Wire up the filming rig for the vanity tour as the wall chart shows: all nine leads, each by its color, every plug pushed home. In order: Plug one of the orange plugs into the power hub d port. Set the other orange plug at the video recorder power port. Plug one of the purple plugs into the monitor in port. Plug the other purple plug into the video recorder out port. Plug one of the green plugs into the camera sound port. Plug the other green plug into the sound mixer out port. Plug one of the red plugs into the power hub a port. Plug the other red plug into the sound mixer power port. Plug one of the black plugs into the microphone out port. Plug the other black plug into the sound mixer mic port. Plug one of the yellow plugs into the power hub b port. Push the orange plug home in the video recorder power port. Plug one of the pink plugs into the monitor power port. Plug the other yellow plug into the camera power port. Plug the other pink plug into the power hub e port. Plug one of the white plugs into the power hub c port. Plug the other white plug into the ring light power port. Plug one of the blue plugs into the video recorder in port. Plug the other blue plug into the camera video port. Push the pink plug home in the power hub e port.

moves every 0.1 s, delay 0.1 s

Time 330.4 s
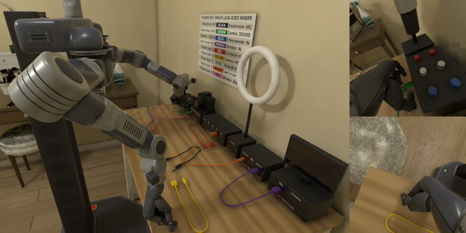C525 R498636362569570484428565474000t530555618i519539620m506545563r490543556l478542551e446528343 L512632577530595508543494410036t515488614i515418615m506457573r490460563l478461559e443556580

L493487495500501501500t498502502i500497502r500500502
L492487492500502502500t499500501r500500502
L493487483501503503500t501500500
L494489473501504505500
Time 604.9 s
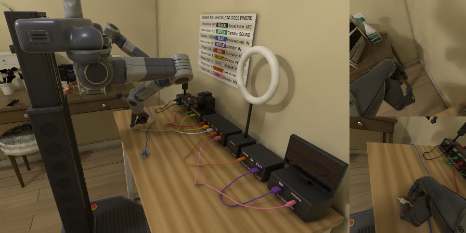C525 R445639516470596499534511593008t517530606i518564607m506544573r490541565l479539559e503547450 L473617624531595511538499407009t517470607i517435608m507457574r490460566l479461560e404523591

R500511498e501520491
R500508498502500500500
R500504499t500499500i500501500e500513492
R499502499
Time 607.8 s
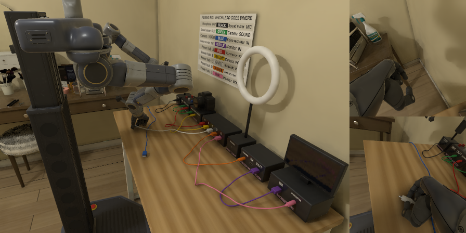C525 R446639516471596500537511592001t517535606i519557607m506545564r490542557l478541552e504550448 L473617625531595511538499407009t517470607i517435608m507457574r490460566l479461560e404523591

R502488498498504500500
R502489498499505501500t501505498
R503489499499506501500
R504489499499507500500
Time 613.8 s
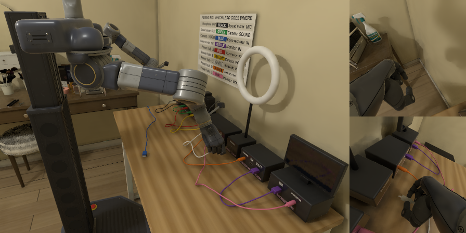C525 R547635451523596517536508407001t518534606i519557607m506545563r490543556l478542551e510547403 L473617624531595511538499407009t517470607i517435608m507457574r490460566l479461560e404523591

R505499500500499500500
R510499501500498500500
R513499503500498500500
R513499505
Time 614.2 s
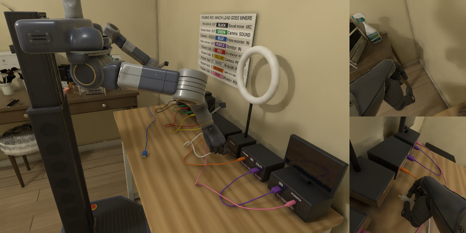C525 R550635451522596517538508408001t518534606i519557607m506545563r490543556l478542551e510547404 L473617624531595511538499407009t517470607i517435608m507457574r490460566l479461560e404523591

R512499505
R510499503
R505499501
R501499500
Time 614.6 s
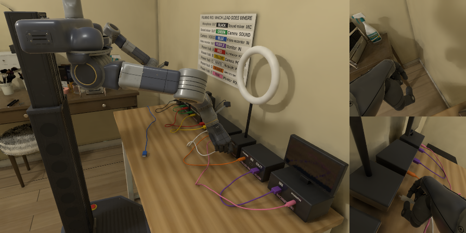C525 R556635453522596517538508408001t518534606i519557607m506545563r490543556l478542551e510547407 L473617625531595511538499407009t517470607i517435608m507457574r490460566l479461560e404523591

R500500499
hold
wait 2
R500498499
hold
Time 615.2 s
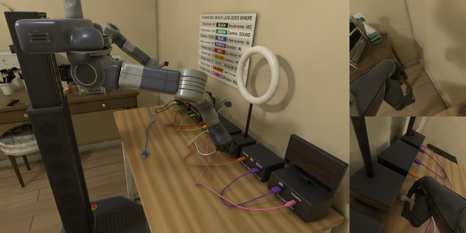C525 R556635453522596517538508408001t518534606i519557607m506545563r490543556l478542551e510547407 L473617624531595511538499407009t517470607i517435608m507457574r490460566l479461560e404523591

R500498500
R501499500
R502499500
R502500500
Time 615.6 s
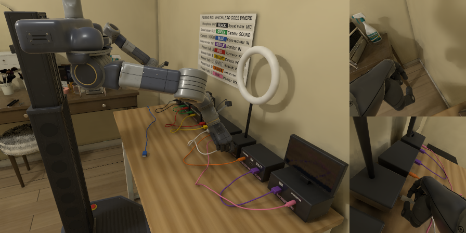C525 R557635454522596517538508408001t518534606i519557607m506545563r490543556l478542551e511547408 L473617624531595511538499407009t517470607i517435608m507457574r490460566l479461560e404523591

hold
R501500500
R502499500t501506498i501494496
R502499500t501507498i501493496
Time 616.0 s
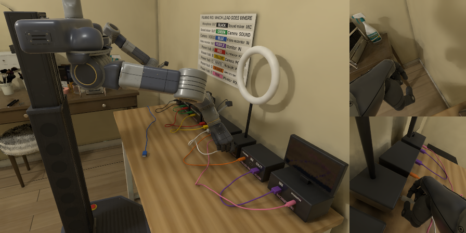C525 R557635454522596517538508408001t518534606i519557607m506545563r490543556l478542551e511547408 L473617624531595511538499407009t517470607i517435608m507457574r490460566l479461560e404523591

Rt501508497i501492495
R501500500t502509496i502491495
Rt502511495i502489494
hold
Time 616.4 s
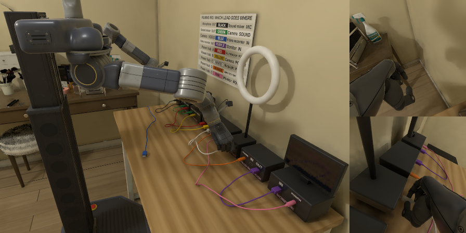C525 R557635454522596517538508408001t517535606i519557607m506545563r490543556l478542551e511547408 L473617624531595511538499407009t517470607i517435608m507457574r490460566l479461560e404523591

Rt502511495i502488493
hold
hold
R501499501
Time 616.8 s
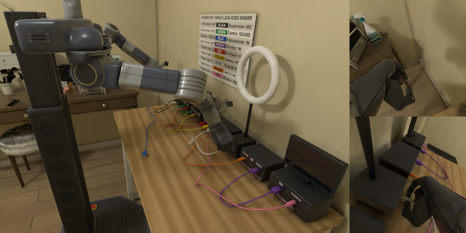C525 R557635453522596517538507408000t517535606i522556607m506545563r490543556l478542551e511547408 L473617624531595511538499407009t517470607i517435608m507457574r490460566l479461560e404523591

R502499502500501500500
hold
R503498503500501499500
hold
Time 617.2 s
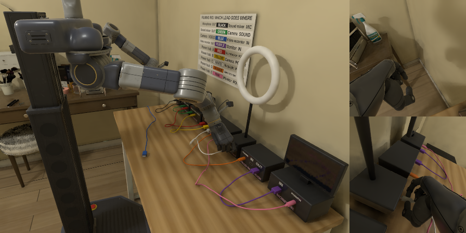C525 R558635454523596516536507407000t516535606i522556607m506545563r490543556l478542551e511548409 L473617624531595511538499407009t517470607i517435608m507457574r490460566l479461560e404523591

hold
hold
R502498502500501500500t504511495
R502498502500503500500
R501499502500506500500
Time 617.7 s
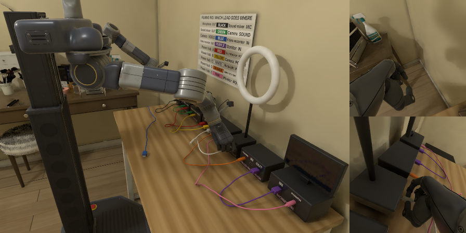C525 R558635454523596515533507406000t516535606i522556607m506545563r490543556l478542551e511548410 L473617624531595511538499407009t517470607i517435608m507457574r490460566l479461560e404523591

R500499501500507500500
R500499501500506500500
R500498501500505500500
R500498500
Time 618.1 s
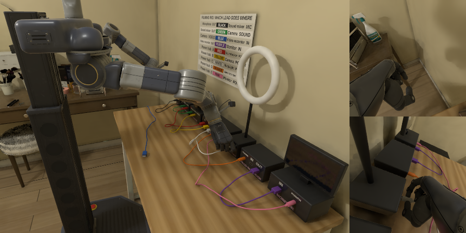C525 R557635454524596513524507403000t517535606i522556607m506545563r490543556l478542551e511549412 L473617624531595511538499407009t517470607i517435608m507457574r490460566l479461560e404523591

Rt505511495
R502499500
hold
R503499501500500499500
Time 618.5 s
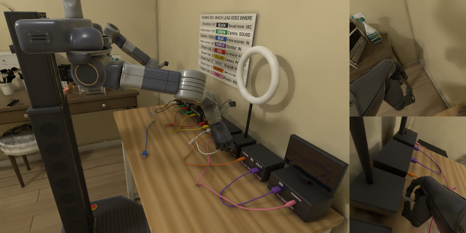C525 R557635454524596513524507403000t517535606i522556607m506545563r490543556l478542551e511549413 L473617624531595511538499407009t517470607i517435608m507457574r490460566l479461560e404523591

hold
R503498501
hold
hold
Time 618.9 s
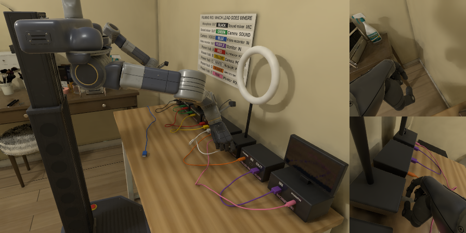C525 R558635454524596512524507403000t517535606i522556607m506545563r490543556l478542551e511549413 L473617624531595511538499407009t517470607i517435608m507457574r490460566l479461560e404523591

R503499501
R504499501t506512495i500487492
R505499502
R505499502500501500500i501488493
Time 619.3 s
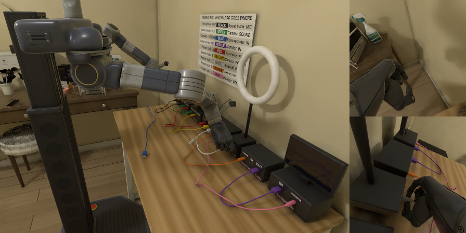C525 R558635455524596513524507403000t517535606i519556607m506545563r490543556l478542551e511549414 L473617624531595511538499407009t517470607i517435608m507457574r490460566l479461560e404523591

R506499501i502489494
R507499501501501499500
R507500501
R508500502
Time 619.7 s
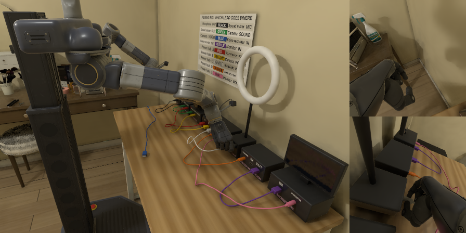C525 R559635455525596513522507403000t518535606i519557607m506545563r490543556l478542551e511550415 L473617624531595511538499407009t517470607i517435608m507457574r490460566l479461560e404523591

hold
R506499501500500500500
hold
hold
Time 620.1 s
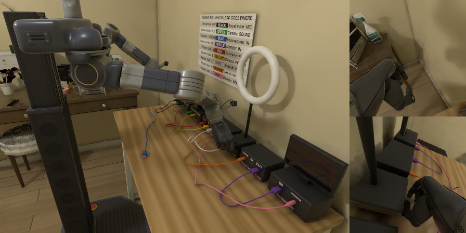C525 R559635456524596512522507403000t518535606i519557608m506545563r490543556l478542551e511550415 L473617624531595511538499407009t517470607i517435608m507457574r490460566l479461560e404523591

hold
R506500501500499500500
R507500500500497500500
R507500500500497499500
R507499500500497499500
